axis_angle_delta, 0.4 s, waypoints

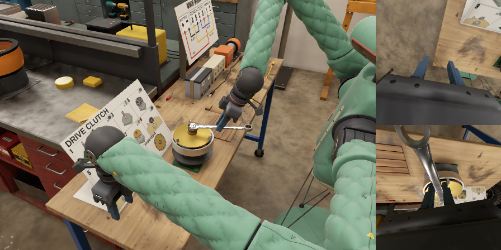R 522 264 166, 40 14 -91, -34 94 0, 20. L 612 723 198, 0 0 -100, 0 -100 0, 46. Base. Camera 253 1045 807, 36 -70 -61, -90 -44 -2

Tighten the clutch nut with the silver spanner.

right position: -0.7 4.5 -0.1; rotation: 0.01 0.00 -1.00 25.3; gripper: 0.0
left position: 0.0 0.1 0.0; rotation: -0.99 -0.11 -0.02 0.1
base: 0.0 0.0 0.0
